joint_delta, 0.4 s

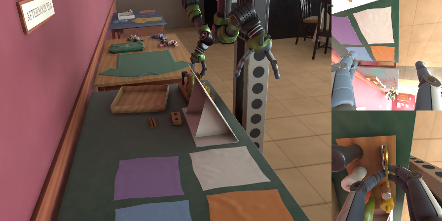R joints -99 -50 113 -39 -72 -70, 134 -197 98, -6 -2 -100, -100 -7 6, 0, tips 0 -9 145, 12 8 146, -12 7 146. L joints 87 -20 139 -30 -88 -97, 66 555 343, 19 42 -89, -97 23 -9, 126, tips 0 75 145, 12 -74 147, -12 -74 147. Torso joints 840. Base. Camera 511 1633 743, -7 -90 -42, -99 11 -7

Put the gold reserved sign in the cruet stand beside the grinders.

R506504487497511502500t500512495i500490495m500490496 B500500500
